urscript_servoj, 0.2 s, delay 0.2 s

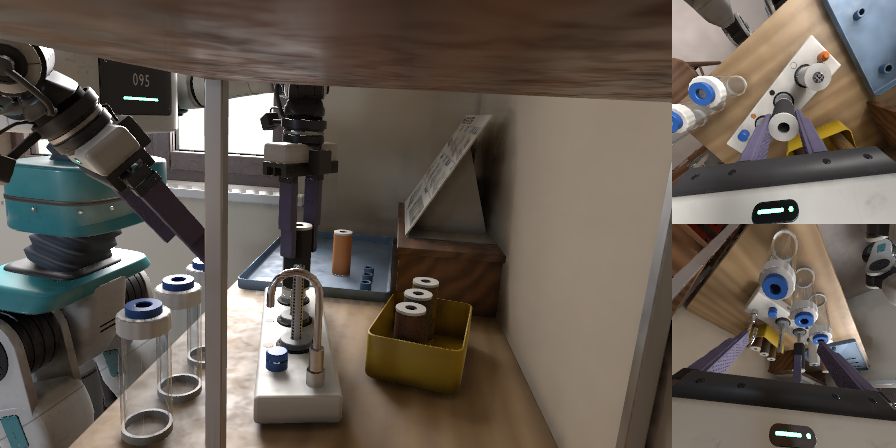R joints 109 97 -105 130 106 -57 -24, 396 -274 219, 39 51 -76, -79 61 0, 128. L joints 100 -1 -100 72 -77 84 -131, 470 -59 169, 0 0 -100, 37 93 0, 43. Torso joints 381. Base. Camera 707 -806 381, -23 95 -21, 97 24 5
servoj([1.9089, 1.6971, -1.8402, 2.2646, 1.8426, -0.9935, -0.4113]) # right
rq_move(0) # right
servoj([1.7455, -0.0122, -1.7425, 1.2564, -1.3476, 1.4606, -2.2833]) # left
rq_move(170) # left
set_torso([0.381])
set_base([0.000, 0.000, 0.0000])

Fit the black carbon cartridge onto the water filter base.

servoj([1.6878, -0.0197, -1.7804, 1.2576, -1.3911, 1.4085, -2.2747]) # left
rq_move(180) # left
set_base([0.000, 0.000, 0.0004])
